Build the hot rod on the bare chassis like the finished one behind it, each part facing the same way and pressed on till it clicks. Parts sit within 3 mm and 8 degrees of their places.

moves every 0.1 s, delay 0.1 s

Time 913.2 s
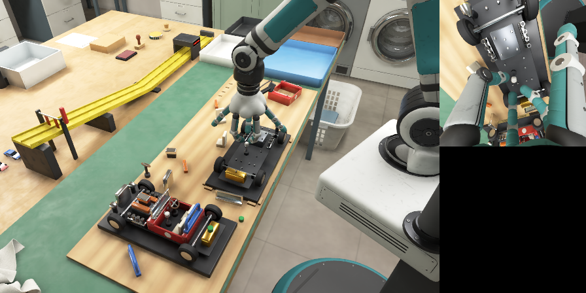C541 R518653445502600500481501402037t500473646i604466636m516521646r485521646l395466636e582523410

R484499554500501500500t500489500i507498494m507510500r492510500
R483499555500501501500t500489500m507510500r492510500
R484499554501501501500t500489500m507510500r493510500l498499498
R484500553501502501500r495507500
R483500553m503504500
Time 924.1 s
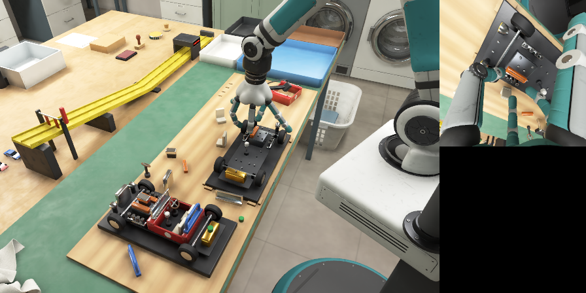C541 R521656460499600501431500428051t500467646i613464629m520527646r480527646l390464632e581524415

R459494482499495498500t500502500i500499500m499498500r501499500l497499497
R449498478498494498500t500506498i498500501m497496498r503496498l499500499
R445499477498494498500t500495503i502499498m503504502r497504502l496499496
R446500477498494498500
R446500476498493498500t500495502l496499496
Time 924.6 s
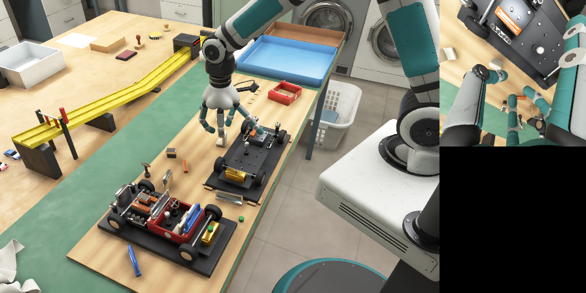C541 R497655449504600499438501422044t500471646i611463630m518524646r482524646l392465633e569529415

R446500476498493498500
R446499476498493498500
R446499476498494498500
R446499477498494499500
R447500478498494499500
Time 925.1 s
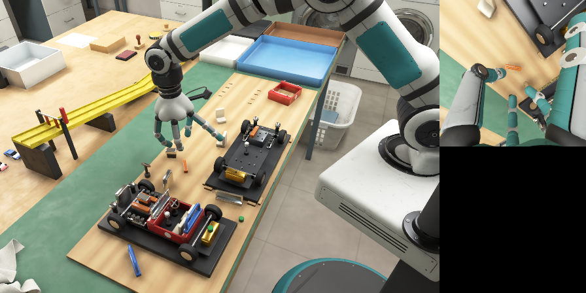C541 R464655435510599496449502414050t500467647i613463629m519527647r481526647l392465633e546546413

R450503480498494499500
R457507482498495499500
R472514488499497500500
R487519494499498500500
R497515498
